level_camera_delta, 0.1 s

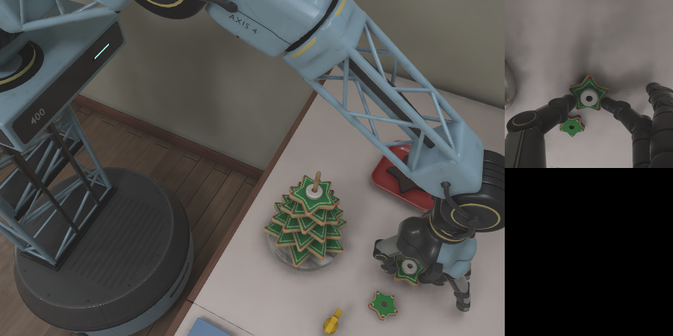R 290 724 281, 0 100 0, 95 0 -32, 39, tips 0 -32 176, 30 97 176, 0 29 178, -30 98 175. Camera 759, 0 81 58, 100 0 0

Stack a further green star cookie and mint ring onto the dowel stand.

R500499500500500500485t500505499i500500500m500493498r500500500
